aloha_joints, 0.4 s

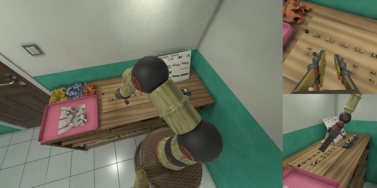R joints -25 4 54 97 3 -11 -2, 579 251 106, 53 23 -81, 40 -91 0, 23. Torso joints 257. Base. Camera 43 177 933, 50 -13 -85, -25 -97 0
[-0.433, 0.072, 0.949, 1.694, 0.053, -0.199, -0.039, 0.17, 0.257, 0.000, 0.000, 0.000]

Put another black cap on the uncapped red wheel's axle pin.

[-0.502, 0.142, 1.060, 1.628, 0.015, -0.537, -0.010, 0.17, 0.257, 0.000, 0.000, 0.000]
